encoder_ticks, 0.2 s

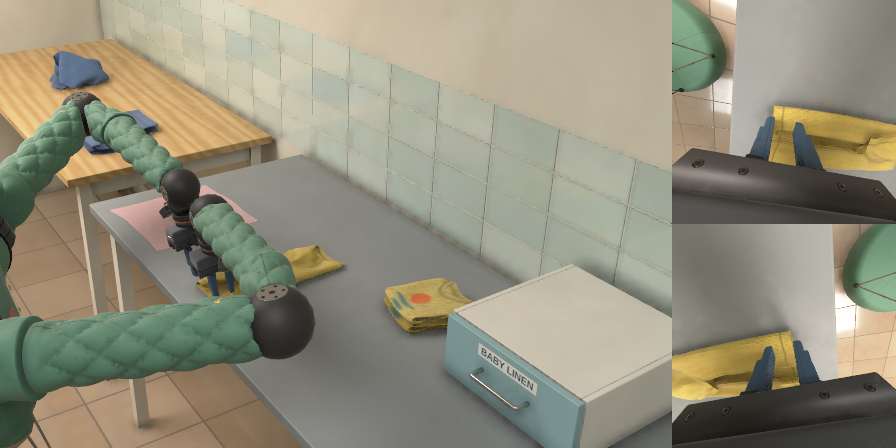R joints 100 19 -94 118 91 -78 -7, 582 142 49, 10 14 -99, -95 -27 -13, 27. L joints 112 65 -108 138 90 -79 1, 550 249 52, 16 -7 -99, 94 32 13, 27. Torso joints 462. Base. Camera 364 -1455 1020, 26 85 -45, 96 -29 1
3185,2270,975,3392,3078,1166,1967,27,3324,2792,825,3620,3076,1155,2057,27,462,0,0,2048

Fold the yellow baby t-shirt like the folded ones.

3182,2267,972,3392,3071,1168,1961,27,3318,2783,822,3623,3063,1154,2051,27,462,0,0,2048
